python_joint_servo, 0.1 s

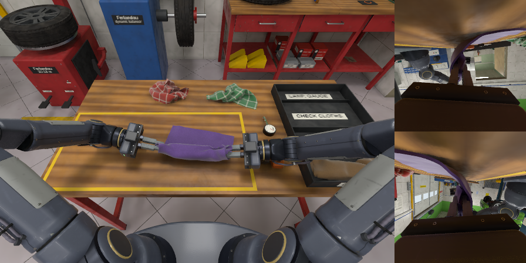R joints 32 33 15 122 59 58 16, 380 -84 74, 10 97 -23, -98 5 -22, 9. L joints 39 40 22 106 38 71 30, 402 131 74, -10 -97 -23, 96 -15 22, 8. Torso joints 430. Base. Head 0 52. Camera 48 0 616, 61 0 -79, 0 -100 0
right.servo_j([0.553, 0.584, 0.260, 2.137, 1.026, 1.020, 0.276])
right.gripper.move(0.009)
left.servo_j([0.678, 0.692, 0.384, 1.844, 0.662, 1.237, 0.530])
left.gripper.move(0.008)
torso.move(0.430)
base.move(0.000, 0.000, 0.000)
head.move(0.001, 0.909)

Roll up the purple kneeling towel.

right.servo_j([0.537, 0.576, 0.235, 2.131, 1.024, 1.030, 0.408])
right.gripper.move(0.005)
left.servo_j([0.655, 0.683, 0.351, 1.840, 0.675, 1.244, 0.648])
left.gripper.move(0.004)
